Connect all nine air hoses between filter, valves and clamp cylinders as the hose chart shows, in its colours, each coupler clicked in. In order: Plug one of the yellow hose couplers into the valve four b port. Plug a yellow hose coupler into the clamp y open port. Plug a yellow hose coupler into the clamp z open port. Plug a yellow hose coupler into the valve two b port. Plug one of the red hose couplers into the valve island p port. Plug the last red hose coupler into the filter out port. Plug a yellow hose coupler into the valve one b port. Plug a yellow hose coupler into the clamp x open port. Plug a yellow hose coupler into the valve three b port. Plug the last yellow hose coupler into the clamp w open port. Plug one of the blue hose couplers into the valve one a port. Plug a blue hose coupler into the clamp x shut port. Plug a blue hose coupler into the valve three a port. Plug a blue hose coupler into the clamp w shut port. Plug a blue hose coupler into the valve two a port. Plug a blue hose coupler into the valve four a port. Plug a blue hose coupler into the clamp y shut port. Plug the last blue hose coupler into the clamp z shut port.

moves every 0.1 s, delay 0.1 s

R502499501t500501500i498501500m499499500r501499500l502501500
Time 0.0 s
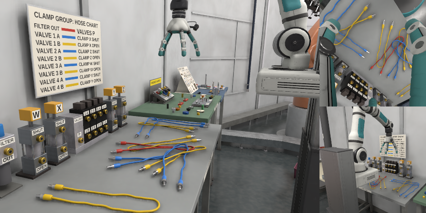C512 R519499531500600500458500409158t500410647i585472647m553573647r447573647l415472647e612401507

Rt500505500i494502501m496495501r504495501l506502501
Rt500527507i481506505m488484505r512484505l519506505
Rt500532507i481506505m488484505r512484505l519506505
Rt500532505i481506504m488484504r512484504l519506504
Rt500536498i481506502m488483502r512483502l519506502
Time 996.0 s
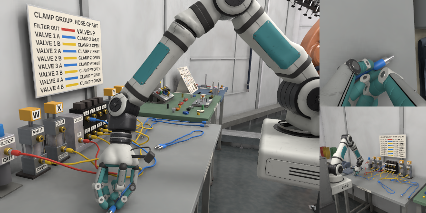C512 R469593390495589454401491494015t500489648i480506593m516522646r493507647l512503624e543463422

Rt500511493r504496499
Rr504496498
Rt500507495r504495498
Rt500505497
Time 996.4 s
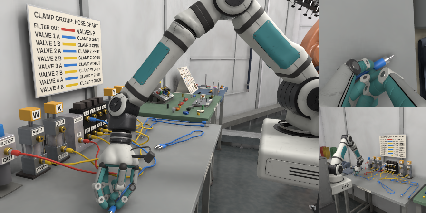C512 R469593390495589454401491494014t500490647i480506593m516522646r494506647l512503624e543463422

Rt500504498
R501499500t500504498
R502497500t500504498
R502496500
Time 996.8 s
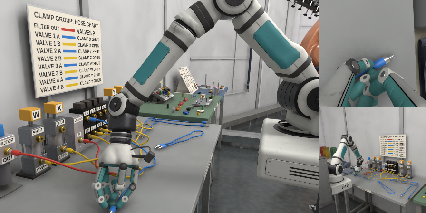C512 R469593390495589454401491494014t500489648i480506593m516522646r494505648l512503624e544463422

R501495500
R501494501
R501493501
R501494500
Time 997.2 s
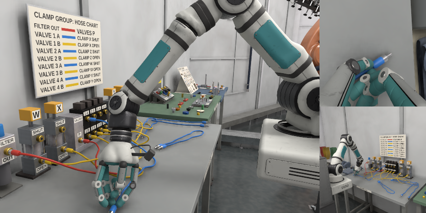C512 R470591390495589454401491494014t500488648i480506593m516522646r494505648l512503624e545462422

R501495500
hold
hold
hold
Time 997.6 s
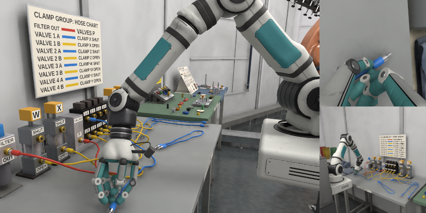C512 R469590390495589454401491494014t500488648i480506593m516522646r494505648l512503624e545462422

Rm495493500
hold
Rm495493500
Rm497496500
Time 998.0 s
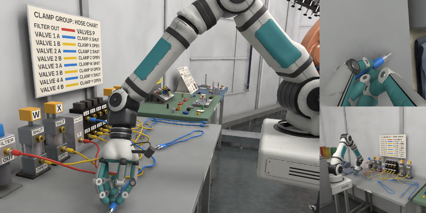C512 R469590390495589454401491494010t500488648i480506593m512516647r494505648l512503624e545462422

hold
hold
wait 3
R500496501500500501500
R500493502
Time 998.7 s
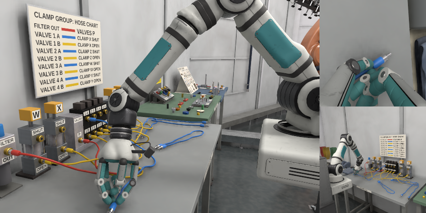C512 R469590390495589454401491494008t500488648i480506593m510514647r494505648l512503624e545461422

R500489503500501501500
R499485503501503502500
R498481504501504503500
R498479505500504503500
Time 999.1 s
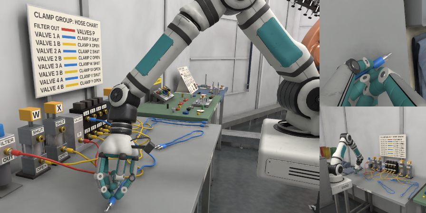C512 R468585391491589455401488496008t500488648i480506593m510514647r494505648l512503624e549458422

R497480506501505502500
R496483507501506502500
R494485507501507503500
R493485507501509503500
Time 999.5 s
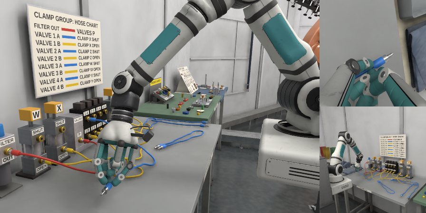C512 R467578393485589457401485503008t500488648i480506593m510514647r494505648l512503624e553455423

R493486508501509503500
R493486508501509503500
R492487508501510502500
R492487508501510502500
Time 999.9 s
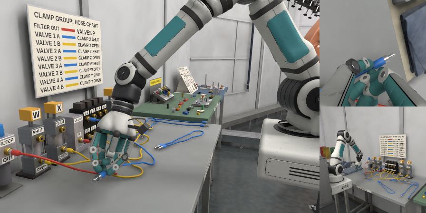C512 R462571397475589462404480518008t500488648i480506593m510514647r494505648l512503624e559452423

R492489509501510502500
R493491509502510502500
R494492510502510502500
R494493511501509502500
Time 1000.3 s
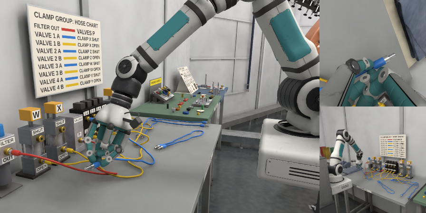C512 R458567401467589468408477532008t500488648i480506593m510514647r494505648l512503624e561450423

R494495512501509501500
R493496512502510501500
R493496511502510501500
R494495511501510501500
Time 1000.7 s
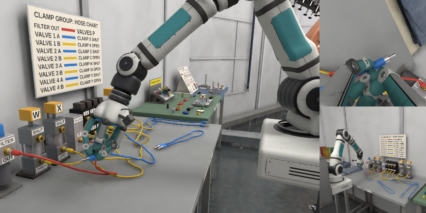C512 R454565406461589475414475545008t500488648i480506593m510514647r494505648l512503624e562450423

R494495512501510501500
R494495512502510501500
R494496511502510501500
R493496511501510501500t500505497
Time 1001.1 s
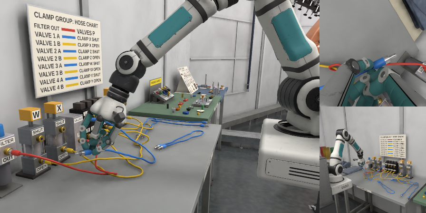C512 R451564411458589482421474555008t500488648i480506593m510514647r494505648l512503624e562450423

R493496512501510501500
R494495512502510501500
R494495512502510501500
R494496512501510501500
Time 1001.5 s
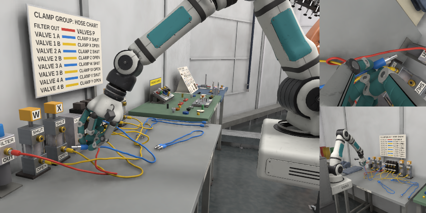C512 R447562416454589492432471567008t500488648i480506593m510514647r494505648l512503624e561450423

R494497512501510501500t500512493
R495497512501510500500t500515491
R496498512501510500500t500517490
R496499513501510500500t500516489m499499499
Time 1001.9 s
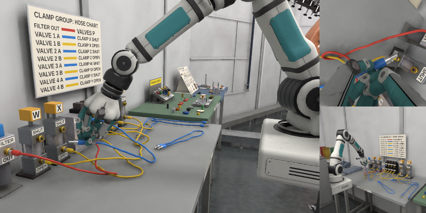C512 R444561422454589500443470577005t500494645i480506593m510514647r495507648l512503624e560451423

R496498513501510500500m498497499
R496498514501510500500t500509492m498494498
R497499513501510500500t500505495m498493497
R497498513501510500500t500501497m498492496
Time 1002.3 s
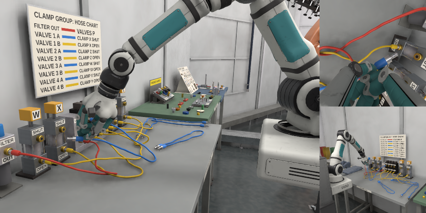C512 R442561428455589508455469584004t500497643i480506593m510514647r495509649l512503624e558452424

R496498513501510500500t500499499
R496499513501510500500
R496499513501510500500
R497499513500510500500t500509494m500505502
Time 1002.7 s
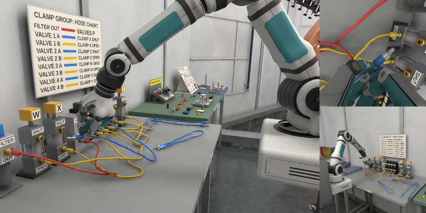C512 R440561433456589515467468589003t500493644i480506593m509509645r495507648l512503624e556454424

R496499513500510500500t500510493
R496499513501510500500t500511492
R496500513501510500500t500511492
R497500512501510500500t500512492
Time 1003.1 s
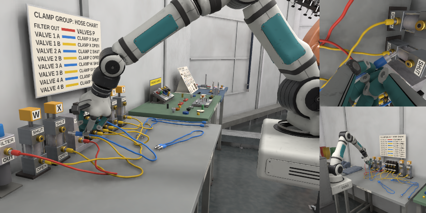C512 R438561439460589523483468593004t500496642i480506593m509513647r495508649l512503624e552456425

R497500512500510500500t500506495
R496500511500510500500t500501500
R496500511500510500500t500499501
R497501511500509500500t500499502
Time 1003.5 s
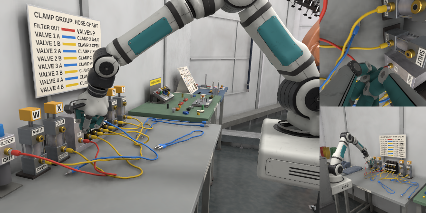C512 R436562445464589529497468595002t500498641i480506593m509514647r496508648l512504624e548459425

R496501511500508501500t500499502
R495502509500507501500
R494502507500505500500t500499501
R494502506500503500500t500498501
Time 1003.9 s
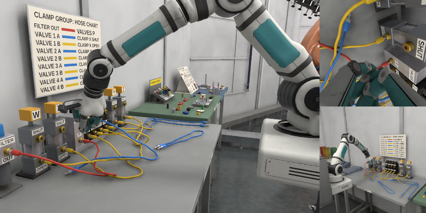C512 R434563449467589533508468594002t500497643i480506593m509514647r495507648l512504624e546461426

R494502505t500498502
R494502503
R496501502m500499500
R498499501
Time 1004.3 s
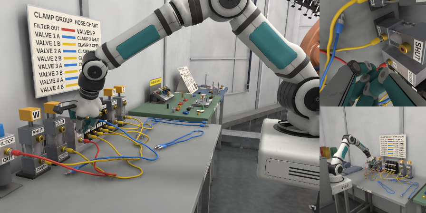C512 R430565451469589534510468594003t500496644i480506593m509514647r495506648l512504624e542465426

Rt500498501
hold
Rt500499501
hold
Rt500489502m505507500r496507501
Rt500486503
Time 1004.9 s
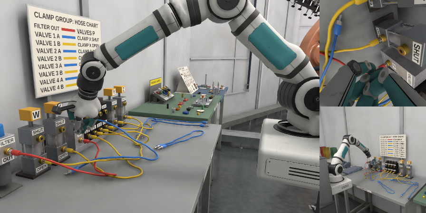C512 R430565451468589534510468594003t500495644i480506593m509513647r495506648l512504624e542465426

Rt500489501m505507500r496507501
Rt500498498r495507501
Rm502503500r496505500
Rr498503499
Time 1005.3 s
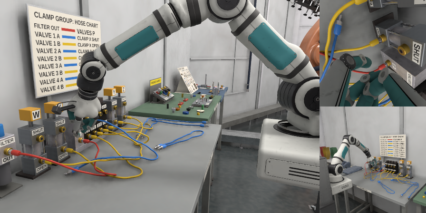C512 R430565451468589534510468594023t500484645i480506593m515520647r490514649l512504624e542465426

Rr500500498
Rt500499501
hold
Rt500498502
Rt500498502
hold
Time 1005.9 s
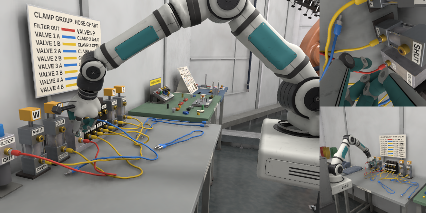C512 R430565451468589534510468594025t500482646i480506593m516522647r489515647l512504624e542465426

hold
R505500500500498500500
R509501500499495501500
R513500500497492502500
R516501500496489502500
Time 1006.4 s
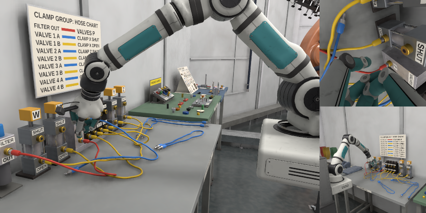C512 R432565450465589529504470595026t500482647i480506593m516522647r489515647l512504624e545462427

R518502499496488501500
R518502498497488501500
R518503499496488501500
R517504499496488501500
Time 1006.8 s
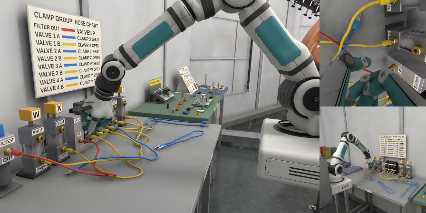C512 R439567449459589519489474596026t500482647i480506593m516522647r489515647l512504624e550458429

R515506499496488501500
R515509500496488501500
R514510500497487500500
R514511501497487500500
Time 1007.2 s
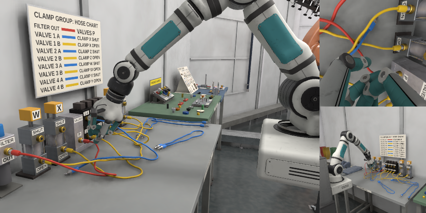C512 R446571448456590505469479593026t500482647i480506593m516522647r489515647l512504624e555454432

R513512501497488500500
R514512501497488500500
R514511499497487500500
R513511500497488500500
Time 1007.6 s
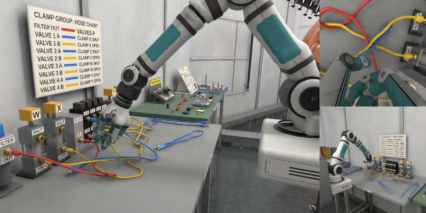C512 R451577448456589493452483586026t500482647i480506593m516522647r489515647l512504624e555455435

R510508500497490500500
R508506500498493500500
R505502500499496500500
hold
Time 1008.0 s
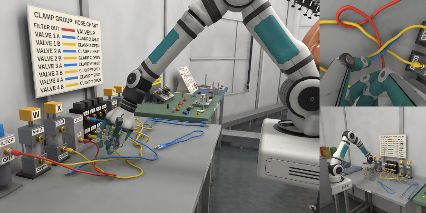C512 R454580447457589485443486581026t500482647i480506593m516522647r489515647l512504624e555455437

hold
hold
R501501500
R502504500
R502507501
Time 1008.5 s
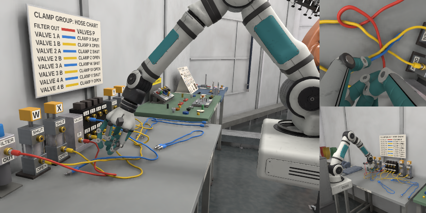C512 R454581447457589485443486581026t500482647i480506593m516522647r489515647l512504624e554456437

R502509501500499501500
R502509501
R502508500
R502506500
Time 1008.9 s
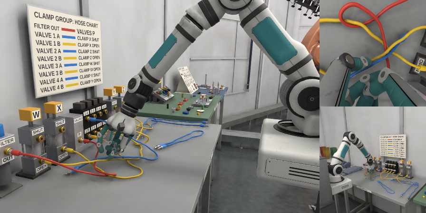C512 R455585448457589485442486580026t500482647i480506593m516522647r489515647l512504624e552457438

R502505500
R501502501
hold
hold
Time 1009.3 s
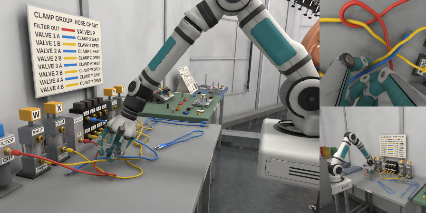C512 R455586448457589485442486580026t500482647i480506593m516522647r489515647l512504624e551458438

hold
Rt500510500r505493499
hold
Rr505493499
Rr504494499
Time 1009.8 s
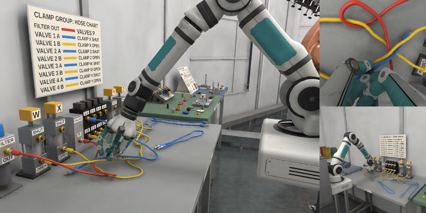C512 R455586448457589485442486580016t500490647i480506593m516522647r493510647l512504624e551458438

hold
hold
hold
hold
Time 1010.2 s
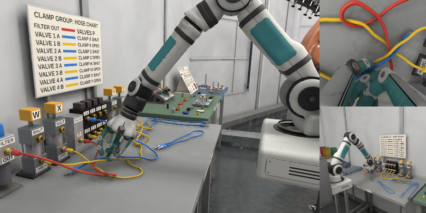C512 R455586448457589485442486580016t500488649i480506593m516522647r494507647l512504624e551458438

Rt500505497
Rt500506497
hold
hold
R503497502
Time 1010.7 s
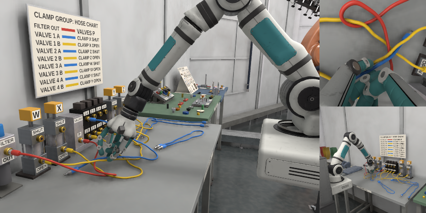C512 R455586448457589485442486580015t500488649i480506593m516522647r494507647l512504624e551458438

R506495504
R508492507
R510491508500501500500
R510489508500502500500
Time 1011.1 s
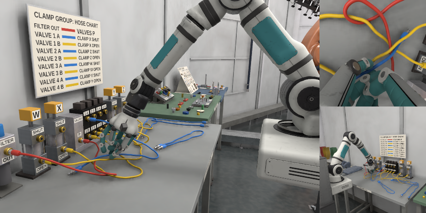C512 R457584450457589485443485581015t500488649i480506593m516522647r494507647l512504624e554456439

R510489507499502500500
R509488507499502501500
R509488506
R508489505500501501500
